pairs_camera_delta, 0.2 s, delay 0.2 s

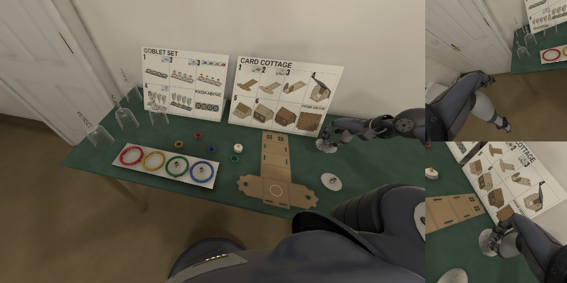R 436 3 586, 0 62 78, -29 -75 60, 6, tips 16 38 123, 24 59 125, 6 60 124, -10 43 56, -22 42 51. L -562 103 240, 0 62 78, 34 73 -59, 96, tips 15 12 123, 21 -106 124, 4 -106 125, -13 -107 122, -28 -104 102. Base. Head -20 51. Camera 566, 0 -62 -78

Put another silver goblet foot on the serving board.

R: position x=-103 y=-4 z=-9 rotation rx=-0.2 ry=-5.3 rz=-6.4 grip=-6 thumb thumb_x=+1 thumb_y=+12 thumb_z=-4 index index_x=-2 index_y=-7 index_z=-2 middle middle_x=-1 middle_y=-6 middle_z=-2 ring ring_x=+0 ring_y=+0 ring_z=+0 little little_x=+1 little_y=-1 little_z=+1 | L: position x=+0 y=+0 z=+0
